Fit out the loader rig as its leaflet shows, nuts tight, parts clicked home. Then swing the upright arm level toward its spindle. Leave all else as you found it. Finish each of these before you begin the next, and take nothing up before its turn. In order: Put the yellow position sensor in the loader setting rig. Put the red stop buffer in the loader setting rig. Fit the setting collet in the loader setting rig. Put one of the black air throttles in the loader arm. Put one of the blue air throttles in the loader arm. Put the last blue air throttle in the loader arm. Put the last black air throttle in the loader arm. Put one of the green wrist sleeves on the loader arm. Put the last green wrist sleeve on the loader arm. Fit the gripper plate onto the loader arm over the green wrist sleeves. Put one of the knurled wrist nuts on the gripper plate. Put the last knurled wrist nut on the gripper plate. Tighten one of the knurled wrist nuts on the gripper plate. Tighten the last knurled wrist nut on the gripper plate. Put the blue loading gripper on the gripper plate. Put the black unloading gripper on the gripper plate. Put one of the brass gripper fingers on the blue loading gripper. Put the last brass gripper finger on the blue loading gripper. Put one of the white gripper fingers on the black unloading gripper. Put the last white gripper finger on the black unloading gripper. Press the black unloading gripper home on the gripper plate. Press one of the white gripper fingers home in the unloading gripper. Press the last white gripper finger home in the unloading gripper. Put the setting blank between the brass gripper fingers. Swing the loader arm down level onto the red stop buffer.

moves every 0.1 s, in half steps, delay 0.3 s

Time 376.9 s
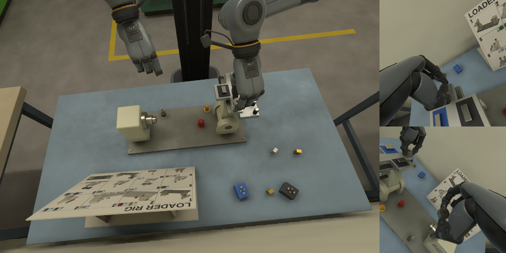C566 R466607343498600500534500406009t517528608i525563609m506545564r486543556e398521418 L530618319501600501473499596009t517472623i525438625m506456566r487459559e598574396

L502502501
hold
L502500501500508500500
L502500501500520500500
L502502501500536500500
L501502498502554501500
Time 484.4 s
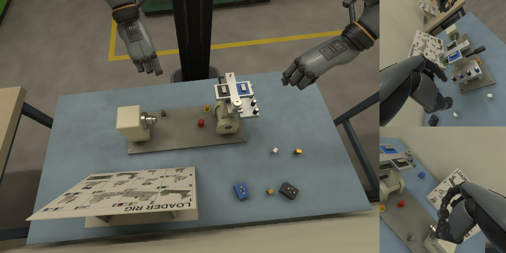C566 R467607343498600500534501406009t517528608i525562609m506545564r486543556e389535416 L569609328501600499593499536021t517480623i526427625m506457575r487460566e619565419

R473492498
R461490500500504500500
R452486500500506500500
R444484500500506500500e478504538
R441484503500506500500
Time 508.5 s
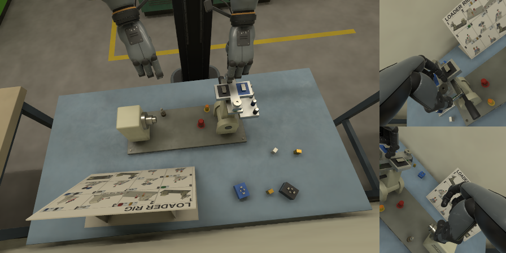C566 R466608342498600500534501406017t517523607i526569609m506544575r487540566e384542411 L527618345499600501477499597021t517479624i526428625m506456575r487460566e606577404

L502498501499486497500
L502500501
hold
L500500500t500498500i500502500
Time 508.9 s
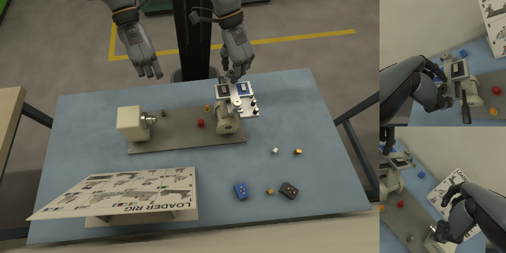C566 R466608342498600500534501406017t517523607i526569609m506544575r487540566e384541411 L527617345500600500449500586021t517479624i526428625m506456575r487460566e600579399

Lt500495500i500506500
Lt500495500
Lt500495500i500506500
Lt500496500i500506500
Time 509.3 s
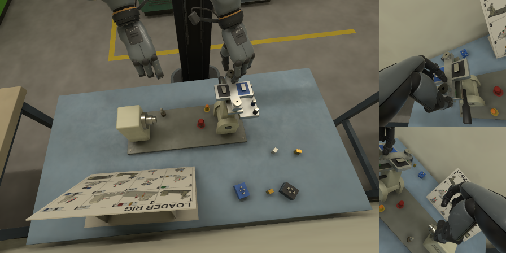C566 R467608342498600500534501406017t517523607i526569609m506544575r487540566e384542411 L527618345501600500449500586018t517477624i526431625m506456575r487460566e600579398

Lt500496500i500506500
Lt500501500i500502500
L500500500502514501500t500496499i499506498
L500500500502534501500t501491497i499510496m500500497r500500497
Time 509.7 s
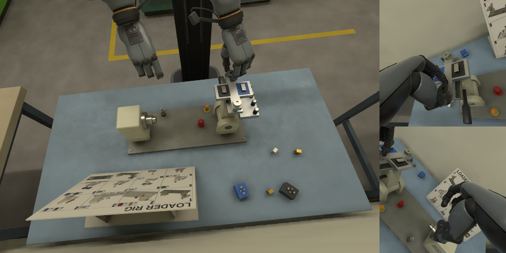C566 R467608342498600500534501406017t517523607i526569609m506544575r487540566e384542411 L527617345501600500449500586011t517473624i525436626m506456575r487460566e600579398

L500500500500558500500t501488497i499512496
L500500500500576500500m500500497r500500497
L500500500499586502500t501488497m500500497r500500497e556470555
L501500498499588502500m500500497r500500497
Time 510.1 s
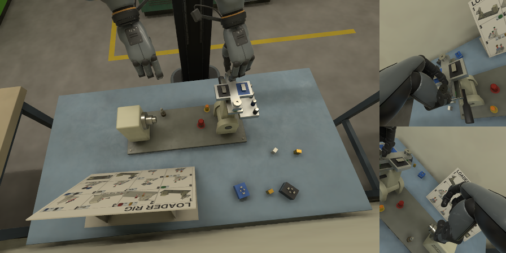C566 R466608342498600500534501406017t517523607i526569609m506544575r487540566e384542411 L527618345501600501471499596009t517472623i525438625m506456572r487460564e605577402

L501500498500590500500m500500497r500500497
L499500497500588500500
L499500497499588502500m500500497r500499497
L500500496501588503500
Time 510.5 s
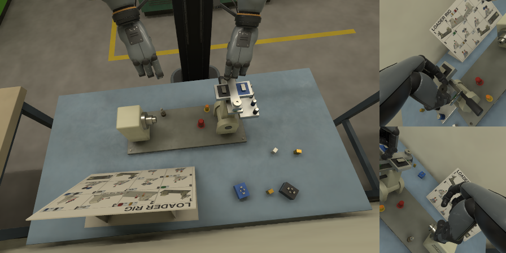C566 R467608342498600500534500406017t517523607i526569609m506544575r487540566e384542411 L526618345502600501535499594008t517472623i525438625m506456569r487460560e614571413

L500500496502588501500
L499500495500588500500m500500497r500499499
L498500496500588500500
L496498495499588502500
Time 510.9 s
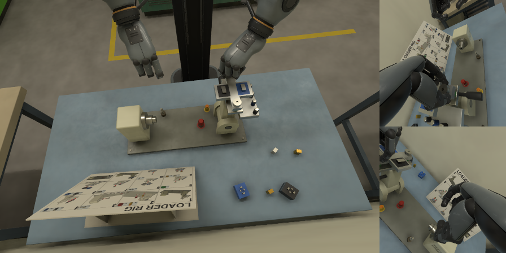C566 R467608342498600500534500406017t517523607i526569609m506544575r487540566e384542411 L526618345502600500585498553008t517472623i525439625m506456566r487459558e615566414

L496498495502590501500
L495500497502590501500
L495500497500590500500
L494498499500588500500e434504443
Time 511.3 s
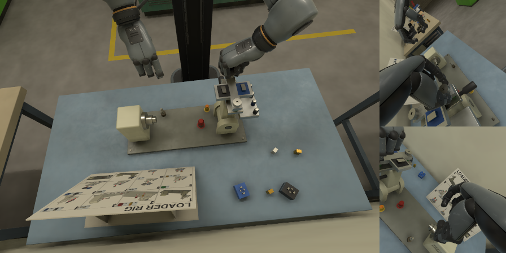C566 R467608342498600500534500406017t517523607i526569609m506544575r487540566e384542411 L526618345501600499600499491009t517472623i525439625m506456563r487458557e608570405

L494498499500574500500
L492498498500556500500
L492498498501532498500
L494498499501512498500
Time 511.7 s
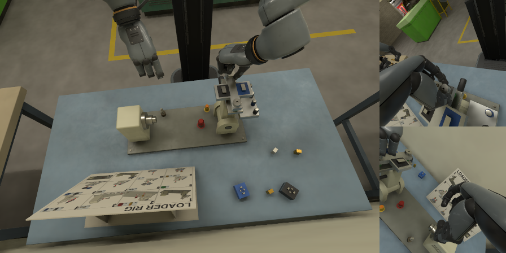C566 R467608342498600500534501406017t517523607i526569609m506544575r487540566e384542411 L525618345500600498576499434009t518472623i525439625m506456563r487458557e597572395

hold
hold
L495498497t499493498i499506498
L497498498t500499500i500501500
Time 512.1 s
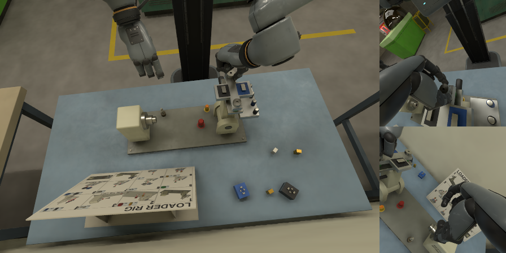C566 R467608342498600500534501406017t517523607i526569609m506544575r487540566e384542411 L525618345500600499565499424009t518473623i525438625m506456563r487458557e593572392

Lt500501500i500499500
L497498498500498500500t500502500i500499500
L497498498500480500500t500502500i500498500
L499500497500458500500t500502500i500498500
L503500499498432499500t500506500i501492500m500500503r500501503e552492537
R503498502 L504500500498412499500t499505500m500500506r500501505
